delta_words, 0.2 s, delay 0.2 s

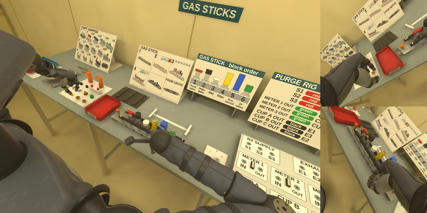R 19 591 386, 0 100 0, -1 0 100, 8, tips 19 31 124, 15 63 125, 7 45 63, -10 43 56, -22 41 51. L -399 486 630, 0 100 0, -51 0 -86, 8, tips 15 -30 124, 15 -64 125, 6 -43 74, -10 -40 66, -22 -39 59. Base. Camera 1520, 5 66 75, 100 -8 0

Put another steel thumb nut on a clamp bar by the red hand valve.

R left 71 up 3 away 46 ccw 5 close 8t500521493i503481493m500500500r500500500l500500500 L right 0t500500500i500500500m500500501r500500500l500500500 B500500500
